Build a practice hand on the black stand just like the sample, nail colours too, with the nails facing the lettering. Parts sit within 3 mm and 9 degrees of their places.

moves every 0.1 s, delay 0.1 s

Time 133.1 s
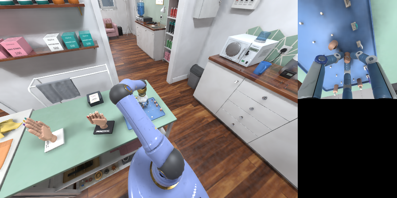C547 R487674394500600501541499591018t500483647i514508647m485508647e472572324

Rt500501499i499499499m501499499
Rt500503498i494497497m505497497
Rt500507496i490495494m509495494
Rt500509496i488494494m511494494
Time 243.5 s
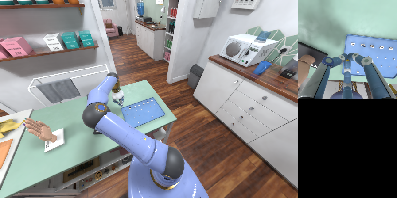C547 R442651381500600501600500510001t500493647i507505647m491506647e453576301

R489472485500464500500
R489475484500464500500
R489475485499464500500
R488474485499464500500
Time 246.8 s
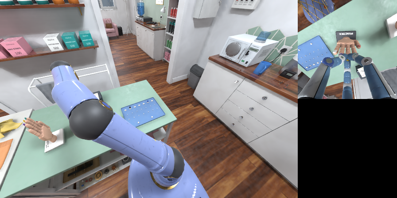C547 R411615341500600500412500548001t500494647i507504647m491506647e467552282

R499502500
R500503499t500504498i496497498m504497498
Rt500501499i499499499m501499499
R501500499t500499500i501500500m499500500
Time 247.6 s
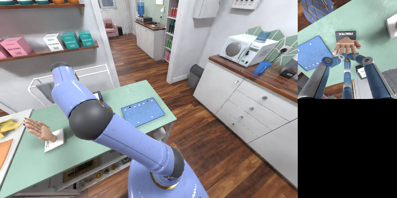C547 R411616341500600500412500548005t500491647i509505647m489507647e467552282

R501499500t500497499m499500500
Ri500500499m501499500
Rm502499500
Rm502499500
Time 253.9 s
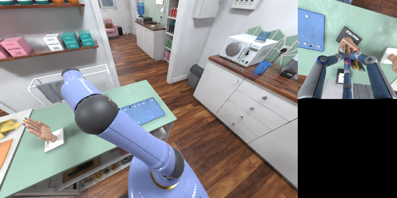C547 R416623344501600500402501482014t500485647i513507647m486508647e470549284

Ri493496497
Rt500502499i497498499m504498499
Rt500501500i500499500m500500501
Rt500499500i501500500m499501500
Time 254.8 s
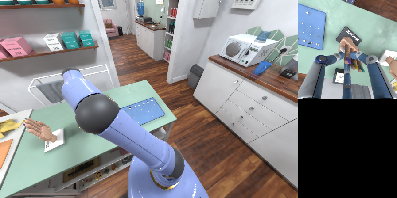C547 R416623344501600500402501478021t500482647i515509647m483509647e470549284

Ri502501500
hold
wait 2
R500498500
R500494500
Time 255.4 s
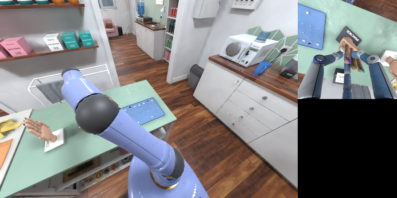C547 R416623344501600500402501478025t500479646i518510647m482510647e470549284

R501489500
R501485500
R501483500
R500484501
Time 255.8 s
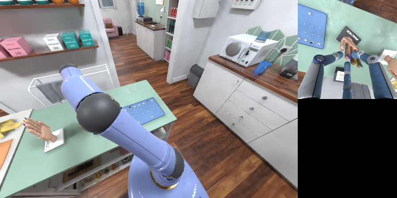C547 R416618344500600500402501478025t500479646i518510647m482510647e471548285

R500486501
R500490501
R500494500
R500497500
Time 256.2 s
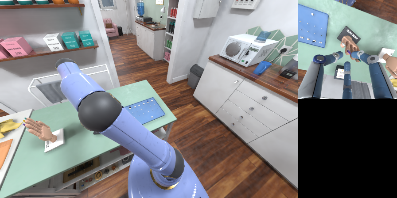C547 R416613344501600500402501478025t500479646i518510647m482510647e472548285

Re498501497
hold
hold
hold
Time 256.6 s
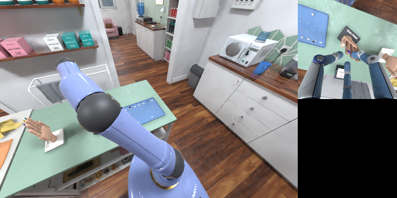C547 R416613344501600500402501478025t500479646i518510647m482510647e472548285

R501503500500502500500
R500507500500505500500
R500512500500506500500
R500516500500505501500
R501517499500503501500
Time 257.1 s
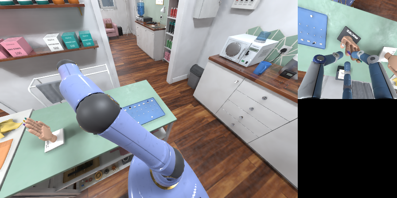C547 R416616344501600500401501484025t500479646i518510647m482510647e471549284

R500516499
R500512499
R500508500
R500504500
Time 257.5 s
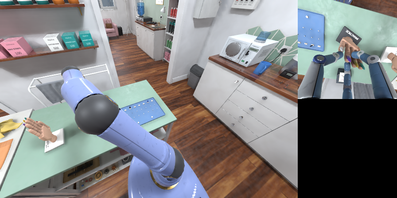C547 R416623344500600500401500486025t500479646i518510647m482510647e470549284

hold
hold
Rt500502500i497498500m502499500
Rt500505500i495497500m504497500
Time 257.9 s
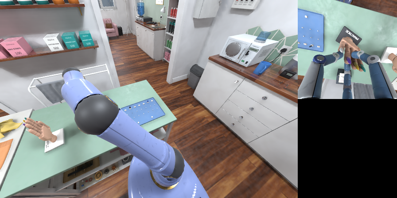C547 R416624344500600500401500486025t500479646i518510647m482510647e470549284

Rm504497500
Rt500504500i495497500m505497500
Ri499499500m501500500
Rt500502498i495497497m505498497
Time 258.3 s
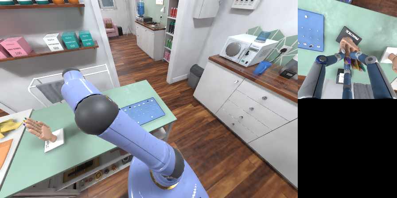C547 R416624344500600500401500486016t500484647i514508647m485508647e470549284

Rt500506497i491495494m509495495
hold
Ri492496496
hold
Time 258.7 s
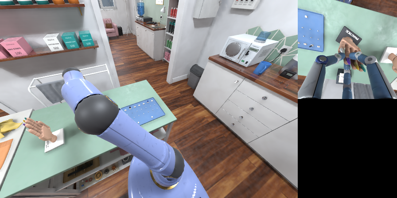C547 R416624344500600500401500486014t500485646i512507646m486507646e470549284

hold
hold
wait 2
R500499501500496500500
R500499501500492500500
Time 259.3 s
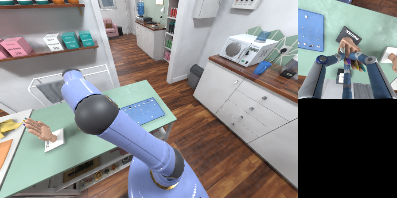C547 R416624344500600500401500486014t500485646i512507646m486507646e470549284

R500499501500491500500
R500499500500491500500
R500500500500494500500
hold
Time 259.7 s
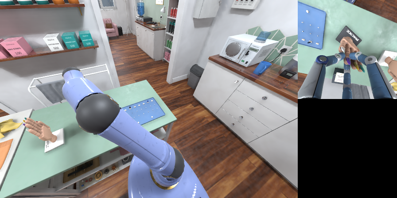C547 R416623344500600500404500473014t500485646i512507646m486507646e471549285

hold
hold
hold
R500500499t500504499i495497498m507497497
Rt500501499i498499499m502499499
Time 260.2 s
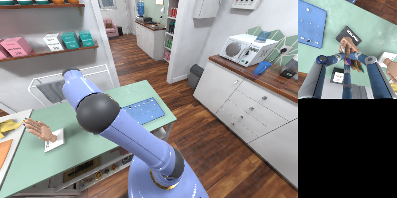C547 R416624344500600500404500473014t500485646i512507646m486507646e471549285

R500500500t500499500i501500500m499500500
Rt500499500i501501500m499501500
Rt500498500i501501500m498501500
Rt500498500i502501500m498501500
Rt500497500m498501500
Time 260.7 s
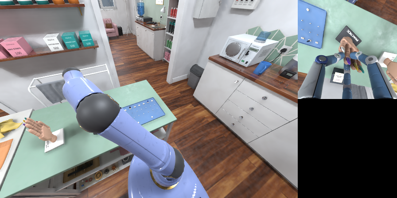C547 R416624344500600500404500473019t500483646i514508647m484508647e471549285

Rt500498500i503501500
Ri502501500m499501500
Rt500499500i502501500
Rm500501500
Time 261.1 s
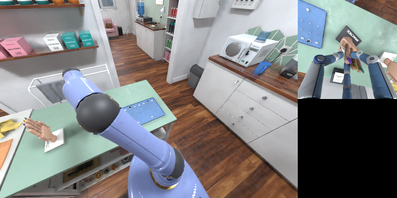C547 R416624344500600500404500473023t500480646i517509647m482509647e471549285

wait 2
R500496500
R501492500
R501487500
R501483501
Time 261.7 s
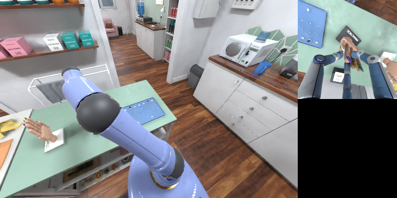C547 R416622344500600500404500473025t500480646i518510647m482510647e471549285

R500481501
R500482501
R500487500e499501499
R500491500
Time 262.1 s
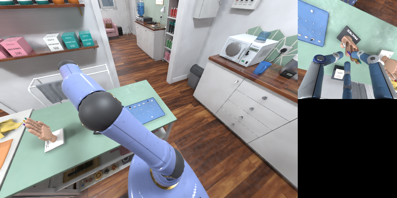C547 R416615344500600500404500473025t500480646i518510647m482510647e472548285

hold
hold
R501500500
hold
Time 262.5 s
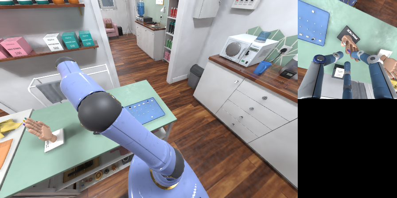C547 R416612344500600500404500473025t500480646i518510647m482510647e472548285

R501500500t500497500i503502500m497502500
R504499502t500491500i507504500m492504500
R507499504t500487500i512507500m488507500
R511501506t500486500i513507500m487507500
R513504507m491505500
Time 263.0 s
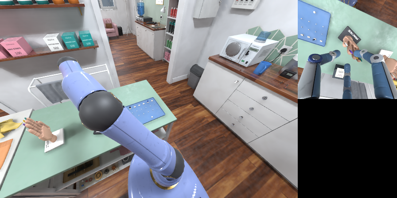C547 R419613346500600500404500473050t500467646i528516647m472516647e473547285

R513509506
R510513505
R505517503
R502518502
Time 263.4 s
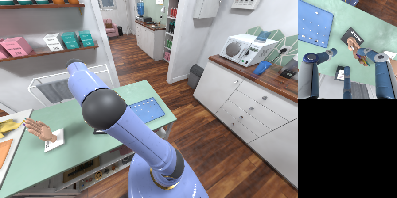C547 R423617348500600500404500473060t500462646i533519647m467519647e475546286

R500517500
R500514499
R500510499
R500506500
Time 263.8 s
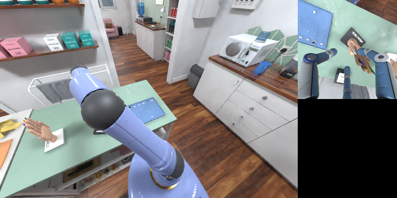C547 R423624348500600500404500473060t500462646i533519647m467519647e474547286

R500503500
hold
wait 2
R501500501
R501500502
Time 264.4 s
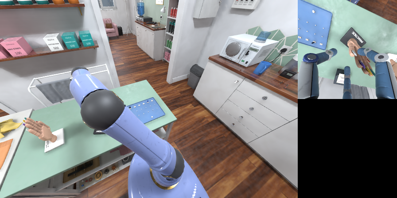C547 R423625348500600500404500473060t500462646i533519647m467519647e474547286

R501500503
R502500502
R502500502
R502499502
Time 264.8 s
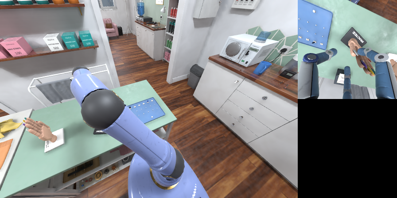C547 R423625349500600500404500473060t500462646i533519647m467519647e474547286

hold
R501499500
R501500499
R500500497
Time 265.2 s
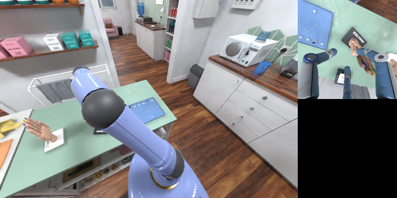C547 R424625349500600500404500473060t500462646i533519647m467519647e474547286

R499501496
R499500495
hold
hold
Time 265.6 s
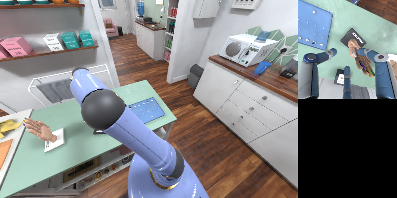C547 R424625347500600500404500473060t500462646i533519647m467519647e474546286

R500500500
hold
R500499500
R500494500
R500486500
R500476499e502498497
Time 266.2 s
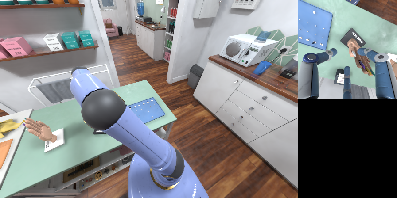C547 R424623347500600500404500473060t500462646i533519647m467519647e475546285

R499469498
R496468492500504500500
R492471486500510500500t500497500i502502500m498502500
R488476478500520500500t500491500i507505500m493505500
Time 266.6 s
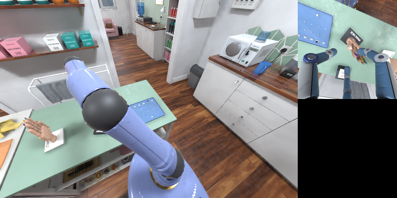C547 R422611345500600500403500477060t500462646i533519647m467519647e476545284

R485480473499530500500t500487500i512507500m488507500
R485483470499535500500t500489500
R485485469499535500500i507504500e495502482
R486487470500530500500t500497500
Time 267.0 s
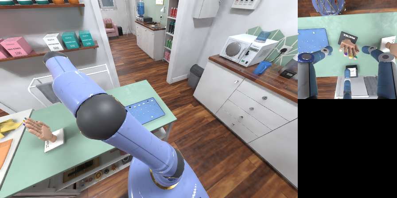C547 R417603334500600500402500519086t500449646i544525647m456525647e476544279

R487488472500522500500
R490491479499512500500m499501500
R493494487499505500500
hold
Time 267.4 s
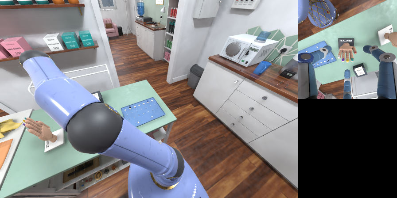C547 R411598323500600500411500545090t500447646i546526647m455526647e475545273

R499499498
hold
hold
hold
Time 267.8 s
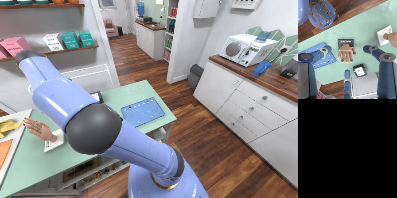C547 R411598323500600500411500545090t500447646i546526647m454526647e475545273

hold
hold
hold
hold
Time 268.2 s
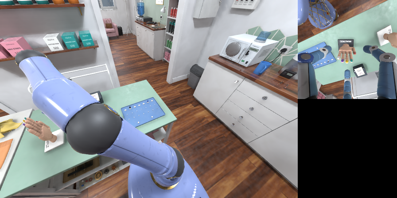C547 R411598323500600500411500545090t500447646i546526647m454526647e475545273

done
